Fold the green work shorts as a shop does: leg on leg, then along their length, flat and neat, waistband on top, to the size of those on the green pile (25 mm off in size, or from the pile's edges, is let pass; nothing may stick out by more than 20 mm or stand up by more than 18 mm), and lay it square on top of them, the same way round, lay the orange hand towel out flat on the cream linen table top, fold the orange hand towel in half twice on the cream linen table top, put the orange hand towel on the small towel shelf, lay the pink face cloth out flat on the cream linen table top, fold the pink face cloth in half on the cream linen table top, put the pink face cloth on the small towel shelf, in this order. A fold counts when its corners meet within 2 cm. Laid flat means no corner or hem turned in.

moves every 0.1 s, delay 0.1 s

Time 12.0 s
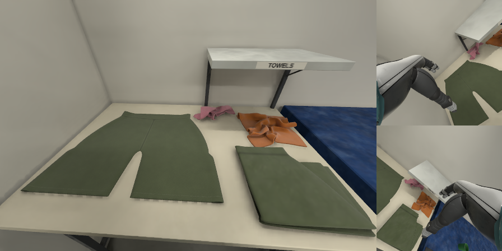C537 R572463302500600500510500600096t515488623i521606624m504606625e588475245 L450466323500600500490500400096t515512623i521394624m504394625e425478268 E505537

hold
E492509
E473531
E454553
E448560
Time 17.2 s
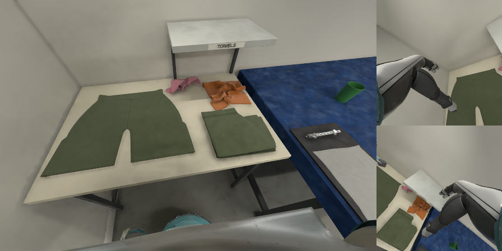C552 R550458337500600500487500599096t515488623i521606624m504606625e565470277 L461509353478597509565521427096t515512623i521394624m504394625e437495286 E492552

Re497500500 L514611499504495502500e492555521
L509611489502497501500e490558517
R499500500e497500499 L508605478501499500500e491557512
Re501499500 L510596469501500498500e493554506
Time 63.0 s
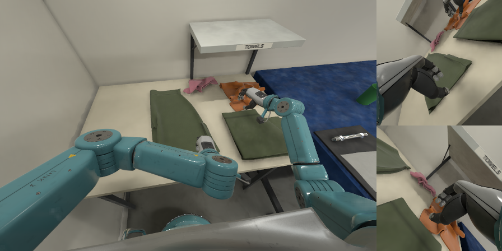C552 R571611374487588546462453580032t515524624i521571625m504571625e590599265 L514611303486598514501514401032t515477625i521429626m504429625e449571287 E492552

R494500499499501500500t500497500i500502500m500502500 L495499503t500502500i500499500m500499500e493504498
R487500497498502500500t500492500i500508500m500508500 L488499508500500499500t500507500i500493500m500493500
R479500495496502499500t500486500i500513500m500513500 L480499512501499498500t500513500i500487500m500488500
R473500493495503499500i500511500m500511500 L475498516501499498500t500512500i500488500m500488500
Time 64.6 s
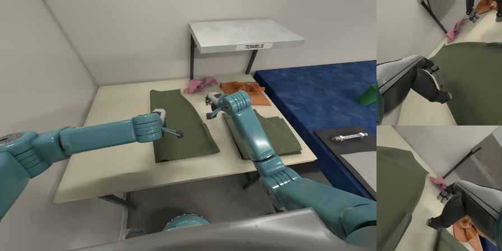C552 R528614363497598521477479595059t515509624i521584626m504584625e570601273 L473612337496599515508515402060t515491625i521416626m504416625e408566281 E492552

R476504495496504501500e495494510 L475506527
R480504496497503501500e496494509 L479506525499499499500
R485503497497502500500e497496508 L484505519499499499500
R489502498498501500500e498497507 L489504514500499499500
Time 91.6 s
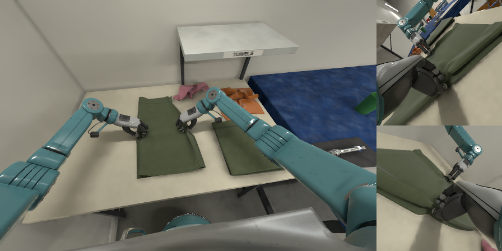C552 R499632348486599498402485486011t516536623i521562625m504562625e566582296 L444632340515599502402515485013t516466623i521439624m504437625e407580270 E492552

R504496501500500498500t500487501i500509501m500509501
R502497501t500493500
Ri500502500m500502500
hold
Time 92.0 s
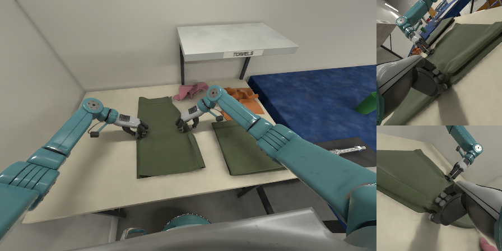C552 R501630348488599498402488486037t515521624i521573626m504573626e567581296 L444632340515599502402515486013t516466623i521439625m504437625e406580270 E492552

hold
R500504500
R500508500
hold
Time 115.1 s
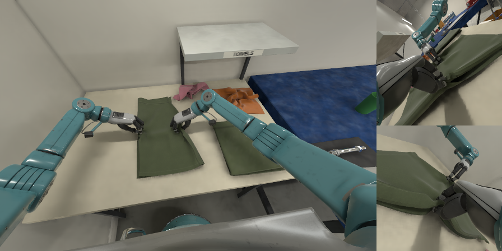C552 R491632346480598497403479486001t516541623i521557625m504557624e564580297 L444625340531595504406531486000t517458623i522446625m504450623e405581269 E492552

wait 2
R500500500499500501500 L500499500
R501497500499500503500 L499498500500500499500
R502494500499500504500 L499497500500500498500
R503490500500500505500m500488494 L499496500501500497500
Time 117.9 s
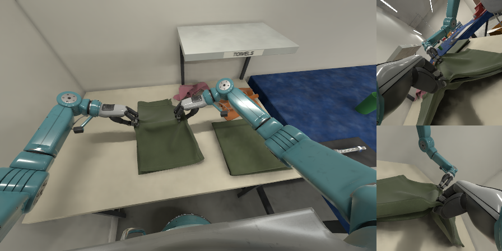C552 R495609347455589496412455486000t516542623i521557626m505557625e573581295 L444609340544589508412545488000t517458623i522446625m504451623e402580267 E492552

R500476501501500503500 L499476500502500498500
R500476500 L500477500501500498500
R500476500501500502500 L500476500501501498500
R501476500501500502500 L499476500502501498500e493492501
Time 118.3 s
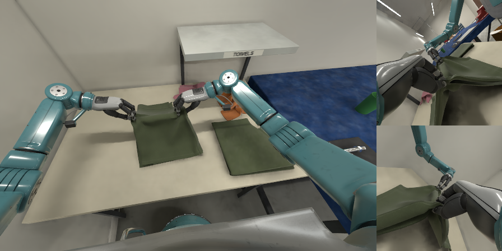C552 R495599347453588496413453486000t516542623i521557625m505557625e576578297 L444599340547588510413548489000t517458623i522446625m504451623e400578267 E492552

R501476500501499502500 L499476500502500498500
R500476500501499502500 L500476500
R500476500501500502500 L500476499501500499500
R500476500 L500476499501500499500
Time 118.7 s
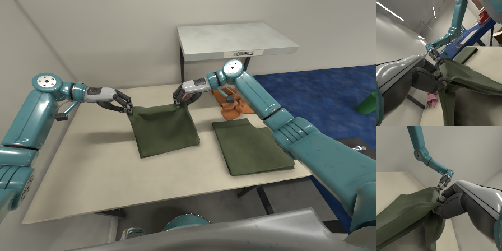C552 R495589347450587498415450484000t516542623i521557625m505557625e577576298 L444589340549587512414550490000t517458623i522446625m504451623e398575268 E492552

R500476500501500501500 L500476500501500499500
R500476501501500502500 L500476500501500499500
R500476500 L500476500502500499500
R500476500501500501500 L500477500
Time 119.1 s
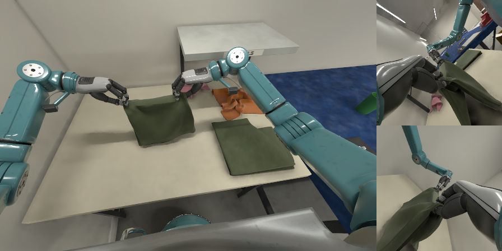C552 R495579347448586499416449484000t516542623i521556625m505556625e577573300 L444579340550586513415551491000t517458623i522446625m504451623e397572269 E492552

R501476500 L500477500501500499500
R501477501501500501500 L500476500502500499500
R500478501 L499478499
R500480500501500501500 L499480499
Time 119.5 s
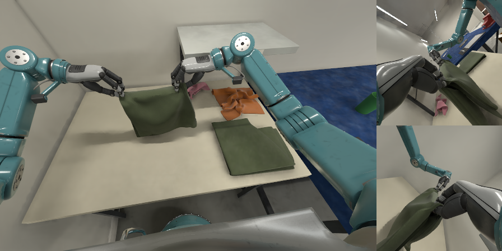C552 R495569348447585500416448483000t516542623i521556625m505556625e577569302 L444569340551585515415552492000t517458623i522446625m504451623e396569271 E492552

R500484500 L500485500501500499500
R500489500 L500489500
R500494500 L500494500
hold
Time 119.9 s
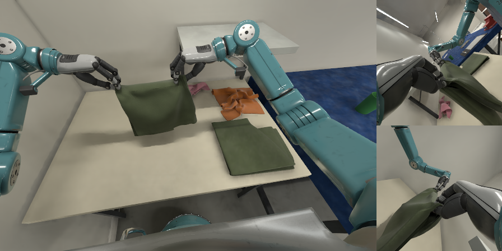C552 R495562348447585501417448483000t516542623i521556625m505556625e577566304 L444562340552584517416553493000t517458623i522446625m504451623e396566272 E492552

Li497526486
hold
hold
hold
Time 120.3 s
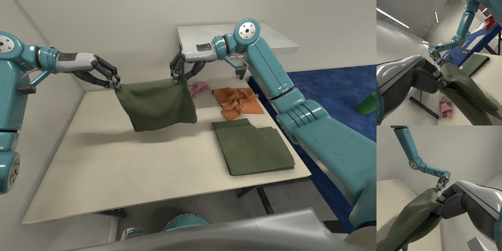C552 R495561348447585501417448483000t516542623i521556625m505556625e577565304 L444561340552584517416553493000t517459623i522446625m504451623e396566272 E492552

hold
hold
R501499500500500502500 L500499500500501499500
R501498500500499504500e504500499 L500497500500501498500
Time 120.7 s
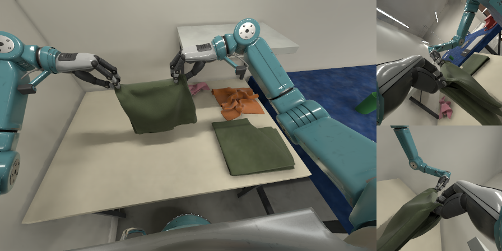C552 R495561348447585501417448483000t516542623i521556625m505556625e577565304 L444561340552584517416553493000t517459623i522446625m504451623e396566272 E492552

R502496500500499505500e503501498 L499496500501500496500
R503495500499500506500 L498496500501500495500
R502495500499500507500 L498495499501501494500
R502495501499499508500 L499495499501501493500
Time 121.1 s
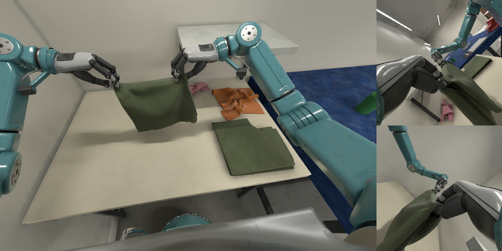C552 R495560348441581500421442482000t516542623i521556625m505556625e578567303 L443560341556581517418558494000t517459623i522446625m504451623e396567272 E492552

R503495500499499508500 L499494500501501492500
R503494500499499508500 L498494500501501493500
R502495500499499508500 L499495500501500494500
R502496500499499507500 L499496500501500494500
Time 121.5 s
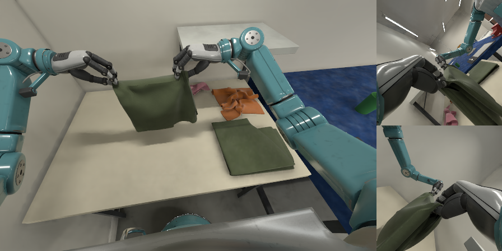C552 R496558348432573498428433482000t516542623i521556625m505556625e578570302 L443558340565574517425566496000t517458623i522446625m504451623e397568272 E492552

R502497500499499506500 L499496500501501495500
R501497500499500504500 L499497499501501496500
hold
R501499500500500501500
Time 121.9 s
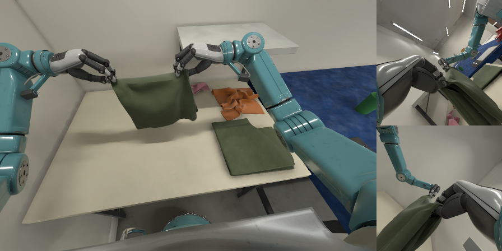C552 R496556348426567497434426483000t516542623i521556625m505556625e577572301 L443556340570569517430571498000t517458623i522446625m504451623e398570272 E492552

hold
hold
R500499500
hold
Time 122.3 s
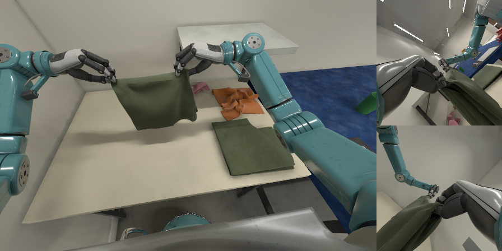C552 R496556348425566497435426483000t516542623i521556625m505556625e577572301 L443556340570569517430572498000t517458623i522446625m504451623e398570272 E492552

hold
hold
hold
hold
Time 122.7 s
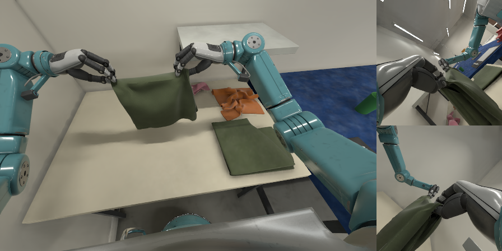C552 R496556348425566496435426483000t516542623i521556625m505556625e577572301 L443556340570569517430572498000t517458623i522446625m504451623e398570272 E492552

B499497500
B498489500
L501499500 B497477500
B496466500
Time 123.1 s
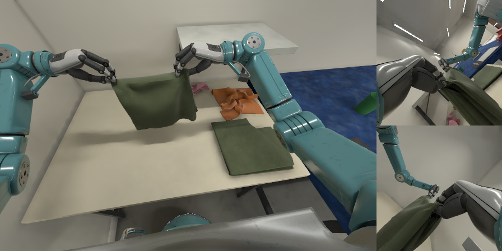C552 R496556348425567497435426483000t516542623i521556625m505556625e577572301 L443556340571569517431572498000t517458623i522446625m504451623e399570272 E492552

B495456500
B494449500
B493443499
B493439499
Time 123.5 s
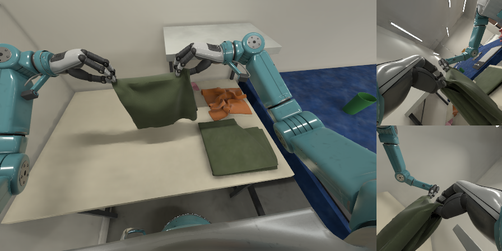C552 R496556348425566496435426483000t516542623i521556625m505556625e577572301 L443556340570569517430572498000t517458623i522446625m504451623e398570272 E492552

B493436500
B492436500
B492439500
B493444500
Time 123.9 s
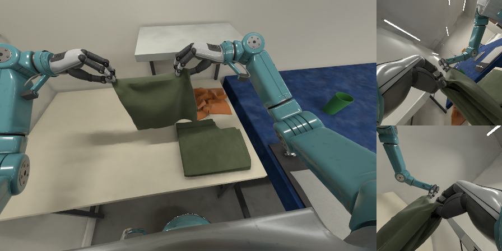C552 R496556348425566496435426483000t516542623i521556625m505556625e577572300 L443556340570569517430572498000t517458623i522446625m504451623e398570272 E492552

B494450500
B495457500
B496466500
B497477500
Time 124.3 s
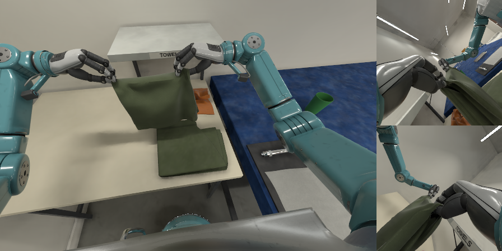C552 R496556348425566496435426483000t516542623i521556625m505556625e576572301 L443556340570569517430572498000t517459623i522446625m504451623e398570272 E492552

B499488500
hold
hold
hold
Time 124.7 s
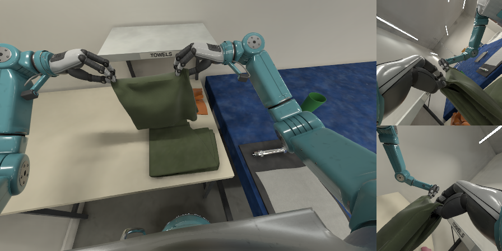C552 R496556348425566496435426483000t516542623i521556625m505556625e576572301 L443556340570569517430572498000t517459623i522446625m504451623e398570272 E492552

hold
hold
hold
hold
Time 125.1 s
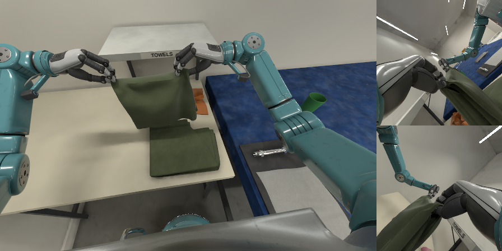C552 R496556348425566496435426483000t516542623i521556625m505556625e577572301 L443556340570569517430572498000t517459623i522446625m504451623e398570272 E492552

hold
R503500502501500500500 L503500502501500500500
R506500505503500500500 L506500505503500501500
R510499508505500500500 L510500508505500501500
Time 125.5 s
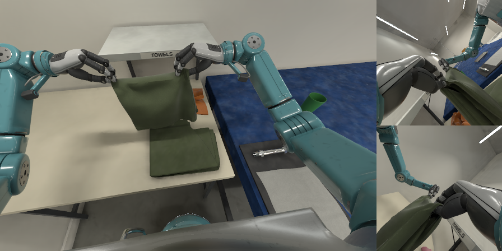C552 R497556348425566497435426482000t516542623i521556625m505556625e577572301 L443556341570569518430572498000t517459623i522446625m504451623e398570272 E492552

R513499510507500500500 L512499510506500501500
R515500512508500500500 L515499511507500502500
R516500513508501500500 L516500513508499502500
R517499513508501499500 L517500514509499502500
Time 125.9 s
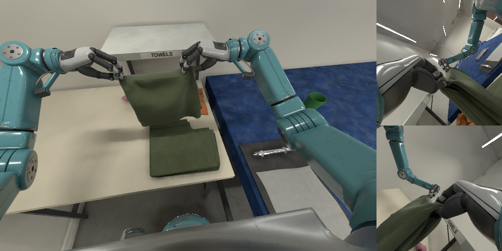C552 R502556353425566503435428476000t516542623i521556625m505556625e578570302 L449556345569568523429570504000t517458623i522446625m504451623e402569275 E492552

R517499513508500499500 L517500513508500502500
R516500513508500500500 L515499512508500502500
R514500511507501500500 L513500511507499501500
R511499508506501499500 L510500508505499501500
